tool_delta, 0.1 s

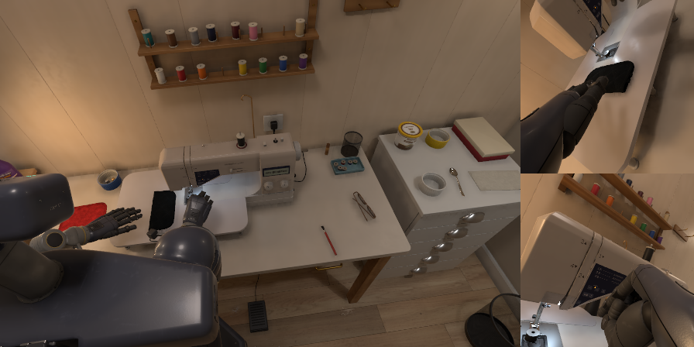R -246 830 581, -1 62 79, 30 -75 59, 0, tips 21 44 80, 17 48 125, 6 44 74, -10 40 66, -22 39 60. L -527 907 476, 5 99 15, -61 15 -78, 29, tips 56 -104 74, 27 -144 97, 4 -153 101, -18 -145 98, -40 -123 85. Base. Camera 1749, -3 77 64, 100 4 0

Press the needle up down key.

R502504501502510515500t500500500i499501500m500500500r500500500l500500500 L500500500500500500499t500500500i500501501m500500500r500500500l500500500 B500500500
